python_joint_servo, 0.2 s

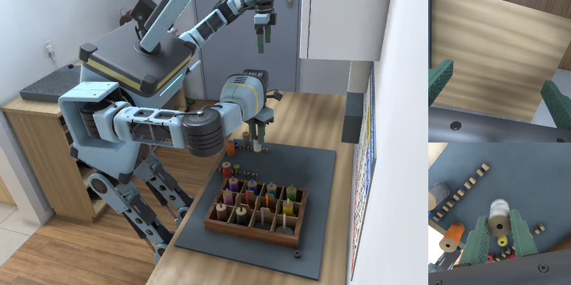R joints 119 12 -90 98 -88 91 27, 447 12 99, 1 0 -100, 86 -51 1, 26. L joints 153 64 -94 109 -64 112 -130, 400 345 308, 0 0 -100, 0 100 0, 110. Torso joints 415. Base. Camera 700 -957 751, -33 77 -55, 94 33 -9
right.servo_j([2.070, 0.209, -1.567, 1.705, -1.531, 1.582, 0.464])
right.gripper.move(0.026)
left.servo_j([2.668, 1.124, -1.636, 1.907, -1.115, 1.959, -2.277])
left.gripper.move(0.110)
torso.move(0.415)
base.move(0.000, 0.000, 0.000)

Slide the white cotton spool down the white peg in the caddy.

right.servo_j([2.102, 0.313, -1.535, 1.719, -1.492, 1.624, 0.377])
right.gripper.move(0.018)
